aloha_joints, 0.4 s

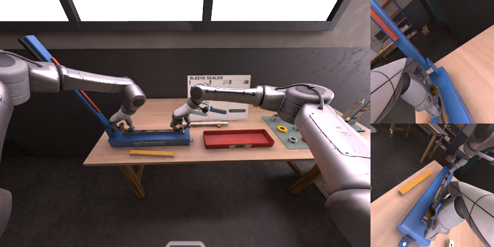R joints 84 39 -78 91 111 -53 -36, 638 21 91, 0 -2 -100, -12 99 -2, 13, tips 16 31 122, 18 73 124, 7 47 73, -11 45 65. L joints 99 55 -110 85 -93 93 -39, 624 323 91, 0 0 -100, 11 -99 0, 15, tips 16 -29 122, 17 -73 124, 7 -47 73, -11 -45 65. Torso joints 703. Base. Head 0 40. Camera 142 0 551, 76 0 -65, 0 -100 0
[1.726, 0.966, -1.923, 1.478, -1.615, 1.615, -0.680, 0.14, 0.016, -0.029, 0.122, 0.017, -0.073, 0.124, 0.007, -0.047, 0.073, -0.011, -0.045, 0.065, 1.474, 0.683, -1.360, 1.597, 1.946, -0.928, -0.627, 0.13, 0.016, 0.031, 0.122, 0.018, 0.073, 0.124, 0.007, 0.047, 0.073, -0.011, 0.045, 0.065, 0.703, 0.000, 0.000, 0.000, -0.001, 0.698]

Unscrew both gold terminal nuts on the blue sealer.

[1.775, 1.092, -1.949, 1.727, -1.878, 1.362, -1.046, 0.13, 0.016, -0.029, 0.122, 0.018, -0.072, 0.124, 0.007, -0.047, 0.079, -0.011, -0.043, 0.071, 1.507, 0.778, -1.551, 1.885, 1.246, -0.693, 0.516, 0.13, 0.016, 0.030, 0.122, 0.018, 0.072, 0.123, 0.007, 0.047, 0.079, -0.011, 0.044, 0.071, 0.702, 0.000, 0.000, 0.000, -0.002, 0.698]
